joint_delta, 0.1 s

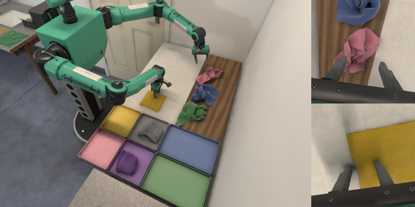R joints 83 2 -107 82 -96 75 -98, 540 93 14, 0 -5 -100, 0 -100 5, 50. L joints 90 49 -96 75 83 -68 -62, 757 394 160, 31 0 -95, -95 0 -31, 70. Torso joints 617. Base. Camera 894 -695 1013, -26 56 -79, 91 42 0

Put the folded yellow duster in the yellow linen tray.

R500501498499502504498491 L500500500500500499501500 B500500500
